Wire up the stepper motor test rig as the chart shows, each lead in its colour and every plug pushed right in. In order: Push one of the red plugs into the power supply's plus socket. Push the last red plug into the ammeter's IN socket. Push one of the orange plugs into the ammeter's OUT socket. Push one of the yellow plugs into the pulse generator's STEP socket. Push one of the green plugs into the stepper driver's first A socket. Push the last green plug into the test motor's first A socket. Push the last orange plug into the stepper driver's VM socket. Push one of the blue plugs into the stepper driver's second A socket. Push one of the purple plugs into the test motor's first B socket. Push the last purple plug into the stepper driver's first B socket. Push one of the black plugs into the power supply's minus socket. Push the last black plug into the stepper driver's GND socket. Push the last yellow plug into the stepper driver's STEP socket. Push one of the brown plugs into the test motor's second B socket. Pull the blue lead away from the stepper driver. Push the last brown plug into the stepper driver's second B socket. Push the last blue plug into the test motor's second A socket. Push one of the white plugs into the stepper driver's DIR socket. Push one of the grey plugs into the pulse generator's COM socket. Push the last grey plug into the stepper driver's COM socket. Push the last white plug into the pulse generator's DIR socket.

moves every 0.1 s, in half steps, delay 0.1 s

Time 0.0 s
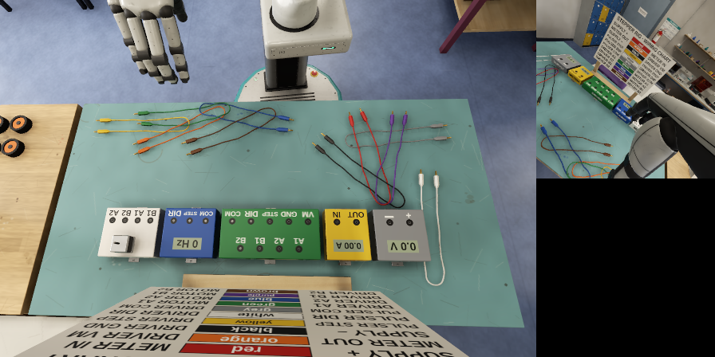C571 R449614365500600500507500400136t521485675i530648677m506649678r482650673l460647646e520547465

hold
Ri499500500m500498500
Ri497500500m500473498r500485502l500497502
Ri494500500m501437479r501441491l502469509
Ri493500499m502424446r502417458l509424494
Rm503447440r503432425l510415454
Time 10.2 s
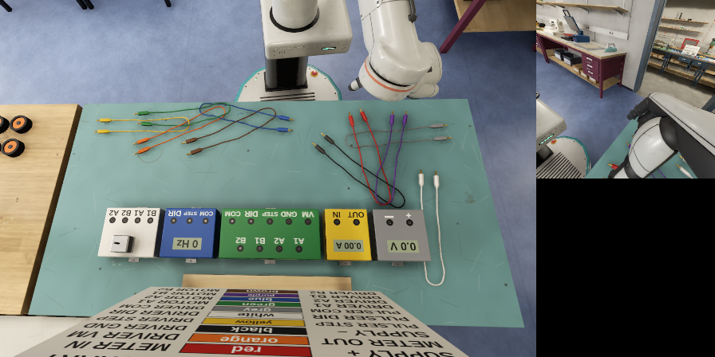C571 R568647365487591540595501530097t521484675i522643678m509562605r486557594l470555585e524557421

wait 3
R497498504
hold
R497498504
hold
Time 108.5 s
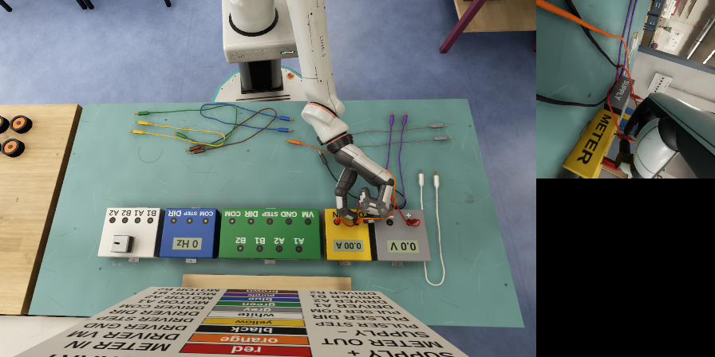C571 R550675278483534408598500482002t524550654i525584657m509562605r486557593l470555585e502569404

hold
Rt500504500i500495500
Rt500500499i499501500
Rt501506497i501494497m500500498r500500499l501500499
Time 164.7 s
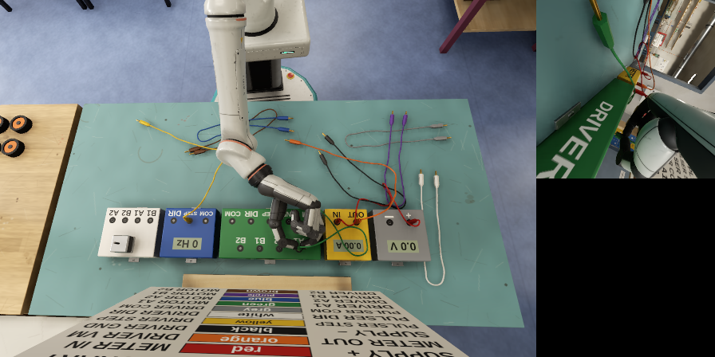C571 R512675261506528404600501506000t525555655i526579657m509564590r486560580l469559573e478577392

Rm500500499
R499508504
R499510504
R499512504
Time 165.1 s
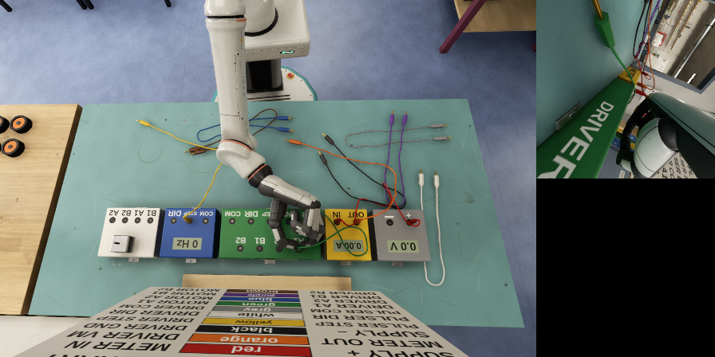C571 R512675261506528404600501506000t524555655i526579657m509564589r486561580l469559572e478577392

hold
hold
hold
R499506504
hold
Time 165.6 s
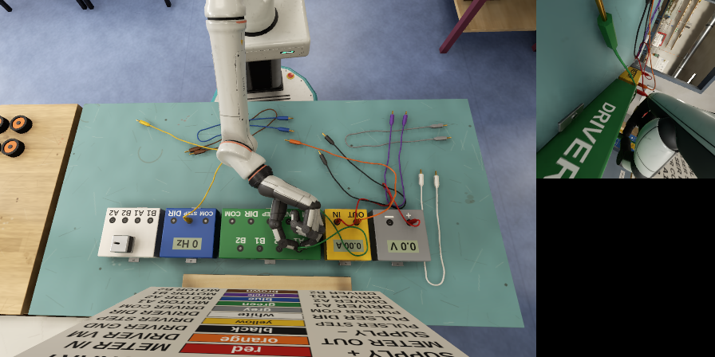C571 R512676261506528404600501506000t524555655i526578657m509564589r486561580l469559572e478578391

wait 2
R497508504
R497510504
R497512504
R499512504
hold
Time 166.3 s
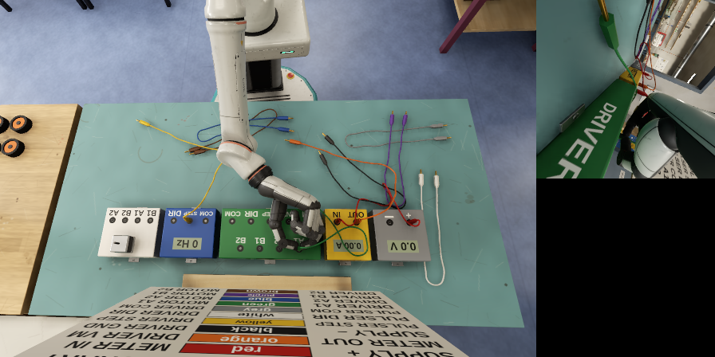C571 R512676261506528404600501506000t523555655i526578657m509564589r486561580l469559572e478578391

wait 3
R499510504t505517490i503483490r499501499
R499508504t504513493i502487493m500501499
R499506506t504510494i501490494
R499504506t503508495i500492495
R499500504t504507496i501494496
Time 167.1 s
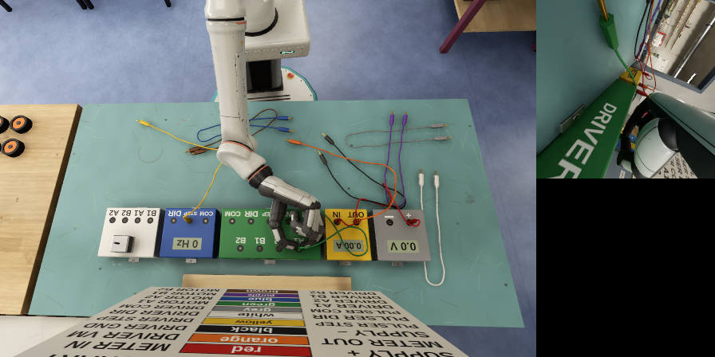C571 R512676261506528404600501506000t523555655i526578657m509565588r485561579l469559572e478578391

R500498502t504506497i501495497
R500496502m500499501
R500494502t503505497i501496498
Rt502505498
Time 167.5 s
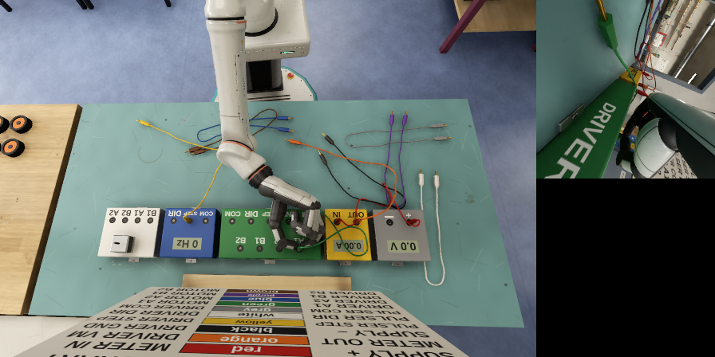C571 R512676261506528404600501506000t525554655i526579657m509564589r485561579l469559572e478578391

Rm500500501r500499501l501500501
Rt501504498m500500502
Ri500497499r500499502l501499502
Rm500499502
Rm500499502
R500498502t500502499i500498499m500500501
R500500502t499500500i501500500m500501499r500500499l500501499
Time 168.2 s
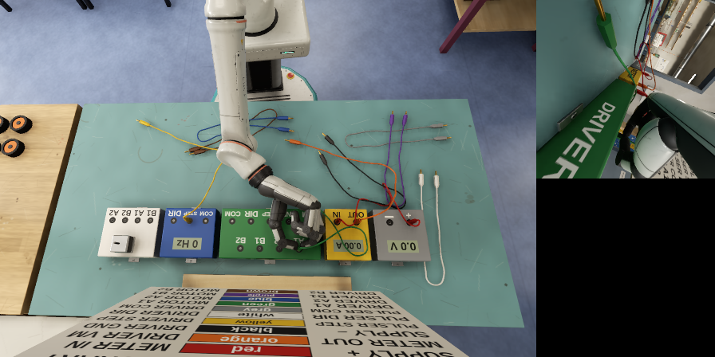C571 R513676261506528404600501506000t525554655i526579657m509563592r486560582l469558574e478577391

Rt500499500i500501500
R500500502t500498500i500502500
R499500506t500497500i499503500
R498498510t500497500i499503500
R497494518t500497500i499504500m500499505r500499503l500499502
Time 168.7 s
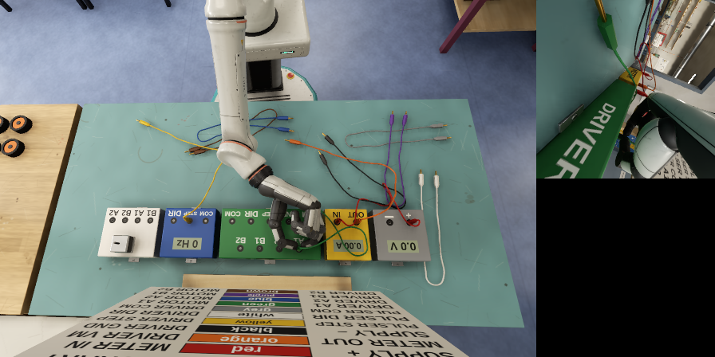C571 R513676262506528404600501506000t525551655i526581657m509564591r486560581l469559573e478577392

R496490526m500499508l501496505
R496484534m499500509r500498508l501498504
R496478538i500500499m499502505r500499506l502497505
R495474540m500500503r500500505l501498504
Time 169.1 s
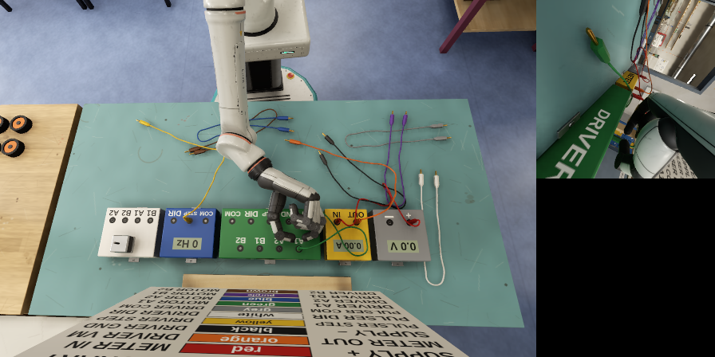C571 R512674268506528404600501506004t525549655i525585657m509563599r486558587l469556578e477572396

R496470538m500500503r500500503l501498504
R496470534i500499500r500500503
R498476526m500500503r500500503l500501502
R499484516r500499502
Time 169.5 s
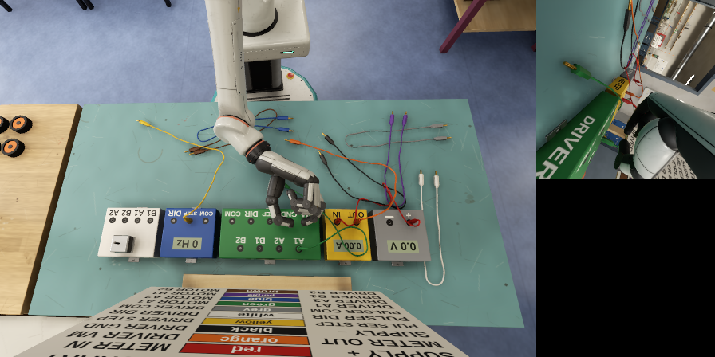C571 R511668276506528404600501506004t525549655i525585657m509563602r486558592l470554582e477566403

Rm500499502l500501501
Rm500499502l500501501
hold
hold
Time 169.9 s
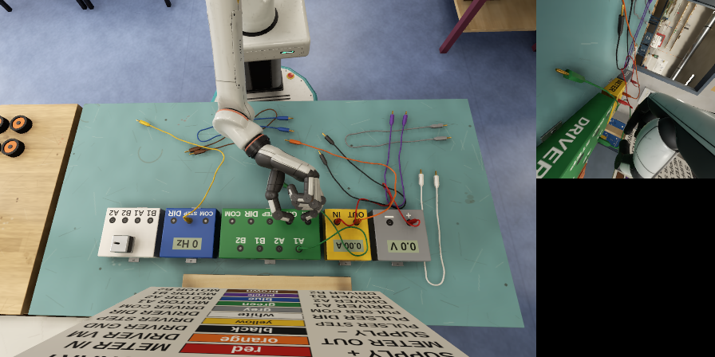C571 R511667277506528404600501506003t525549655i525585657m509562605r486557593l469555584e477566404

R496490513t500499500i500501500
R494486525502498498500
R491482531503494496500
R489486529503490494500
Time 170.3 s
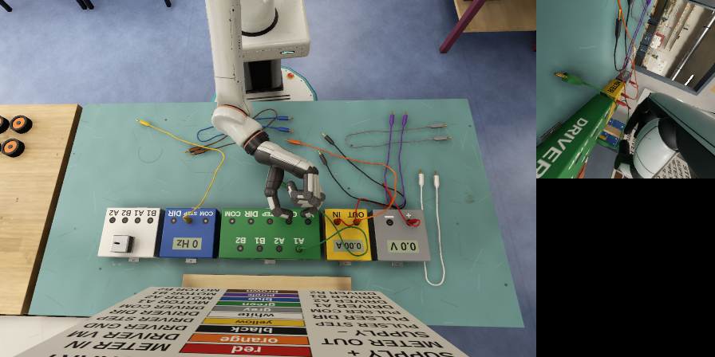C571 R511665280507529405600500508004t524548655i525585657m509561606r486557593l469556584e476563407

R487488528505486493500
R484490532505482493500
R486492532505480493500
R489494531507480493500
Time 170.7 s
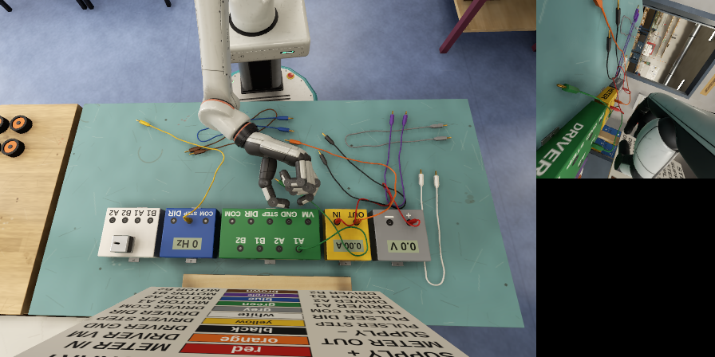C571 R509663287519531407598495519005t524548655i525586657m509562606r486557593l469556584e472563409

R487496528509480495500
R487496526509480495500
R488496524511478496500
R486496522511478498500
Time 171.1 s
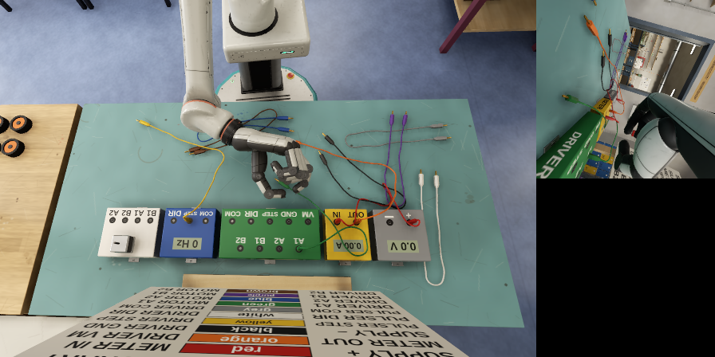C571 R507662294534536413594490533005t524548655i525586657m509562606r486557593l469556584e468564408

R486498520512478498500
R488500520512478500500
R490502521512476502500
R490502521514476502500
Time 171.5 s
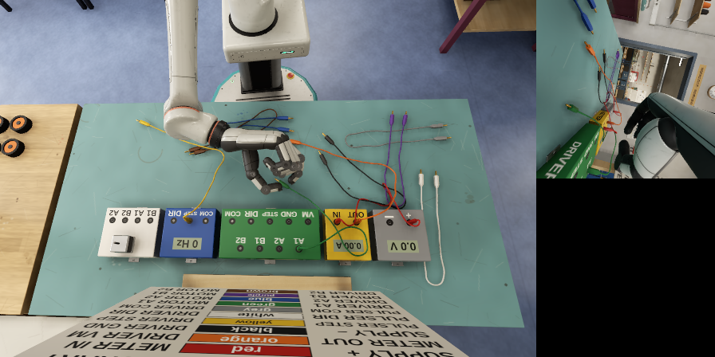C571 R506662299548543423587486547005t524548655i525586657m509562606r486557593l469556584e465566405

R489502518515476505500
R491502517517476507500
R493504517517476509500
R495504515516476511500
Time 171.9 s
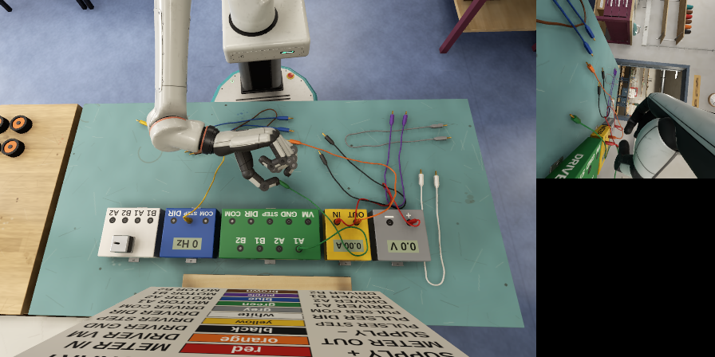C571 R504664304558553438578484560005t524548655i525586657m509562606r486557593l469556584e464570401

R496504513516478513500
R496504513516480513500
R496506513518480515500
R496508512518480515500
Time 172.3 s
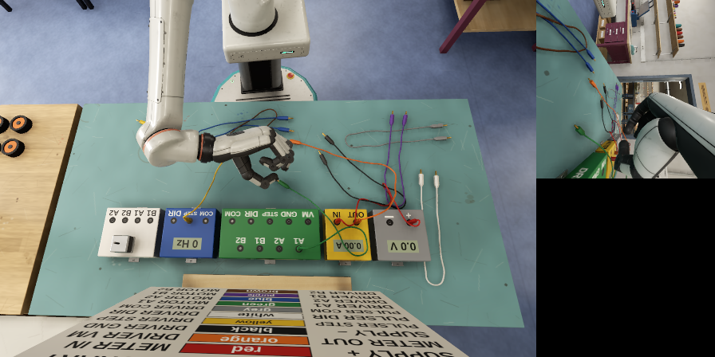C571 R503666308561565455569483570005t524548655i525586657m509562606r486557593l469556584e464574397

R498510510517482517500
R499512508515484519500
R501512508515484519500
R501512508517484519500
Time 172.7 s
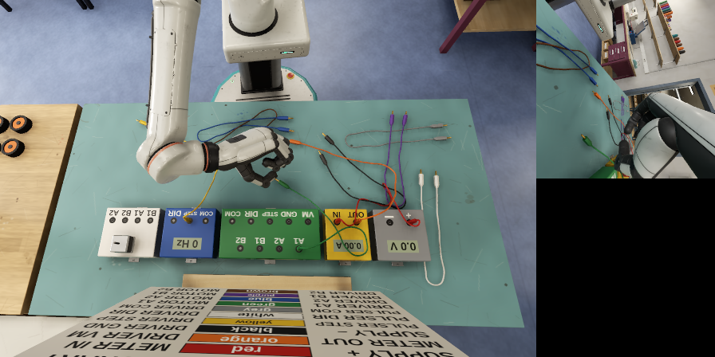C571 R502669311557577472562483577005t524548655i525586657m509562606r486557593l469556584e467579392

R503514507517486521500
R503514505516486523500
R505514505514488523500
R505514505514490523500
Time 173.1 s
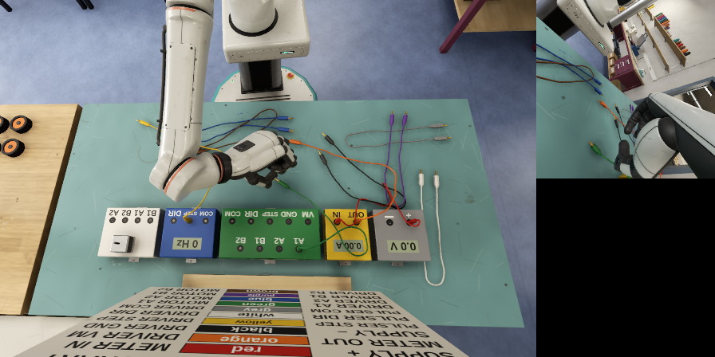C571 R502672313546588488556482581005t524548655i525586657m509562606r486557593l469556584e471584387

R506516503514490523500
R506516499512490524500
R506518499512492526500
R508518499512494526500
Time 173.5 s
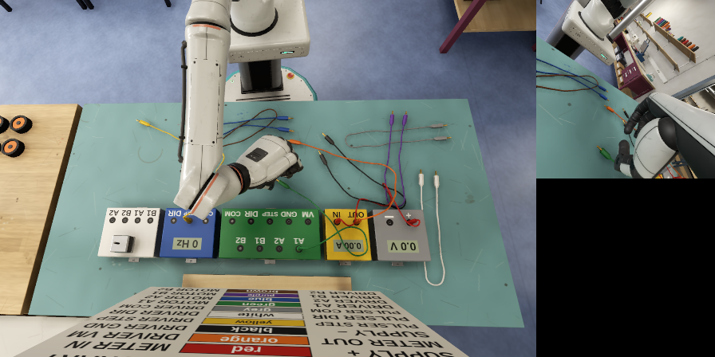C571 R502677314530595500553484583005t524548655i525586657m509562606r486557593l469556584e476591382

R508520499512496526500
R509520497510496526500
R509522495508496526500
R511524494508498528500
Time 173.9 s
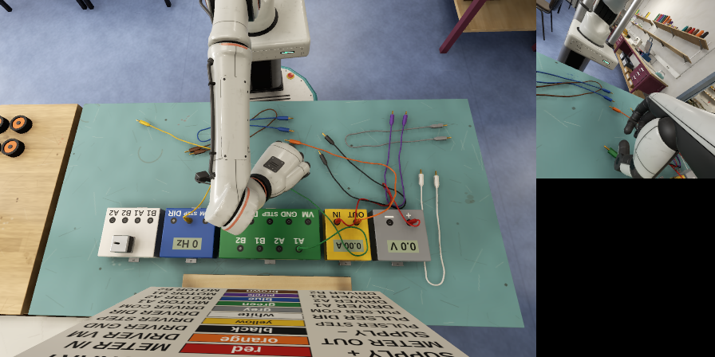C571 R502682313510599509553487584005t524548655i525586657m509562606r486557593l469556584e482600377

R512526492506500527500
R512526492504500527500
R509522493500500524500
R507518495499500518500
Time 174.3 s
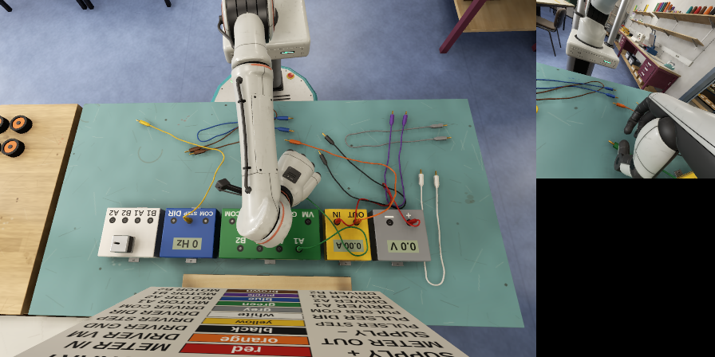C571 R504688312489598514555494584005t524548655i525586657m509562606r486557593l469556584e488610374

R505514495500502514500
R503512494498502510500
R500506498
hold
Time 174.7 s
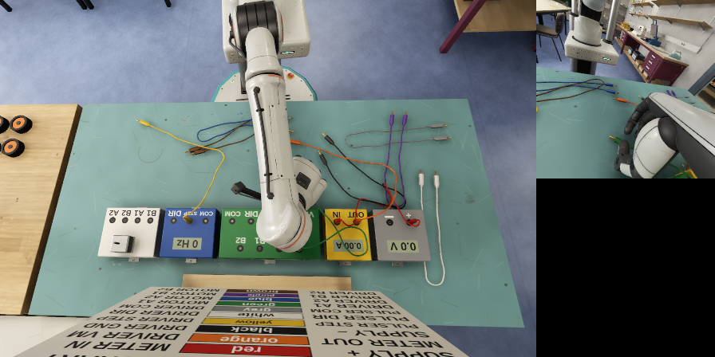C571 R504691310480597514556500583005t524548655i525586657m509562606r486557593l469556584e490615373

hold
R500500500500500500500
R500506500
R500510500
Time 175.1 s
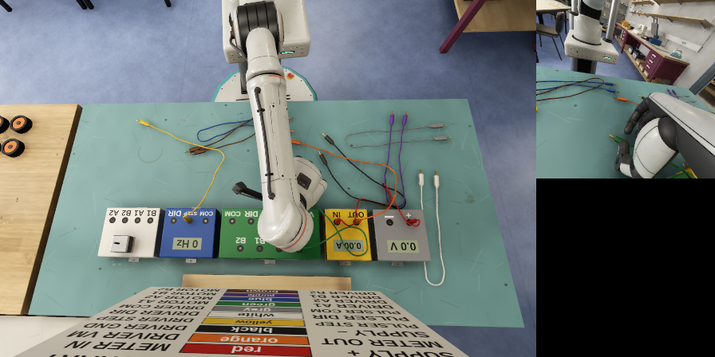C571 R504691310480597513556500583005t524548655i525586657m509562606r486557593l469556584e490616372

R500510502
R500512502
R500512500
R498510500
